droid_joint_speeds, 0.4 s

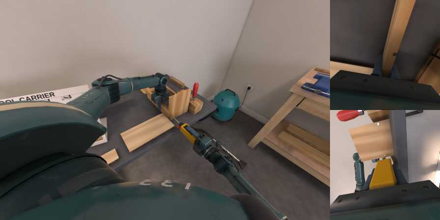R joints 34 11 -70 69 -9 20 -48, 471 153 47, 35 94 -1, 2 -1 -100, 42. L joints 69 43 -81 53 81 -76 -101, 564 397 27, 0 0 -100, 94 -35 0, 15. Torso joints 435. Base. Head 34 43. Camera 95 44 549, 60 41 -68, 57 -82 0

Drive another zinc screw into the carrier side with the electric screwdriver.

[-0.02, -0.05, 0.02, -0.11, -0.01, 0.07, -0.03, 0.71, 0.00, 0.00, 0.00, 0.00, 0.00, 0.00, 0.00, 0.99, 0.000, 0.000, 0.000, 0.000, 0.00, 0.00]
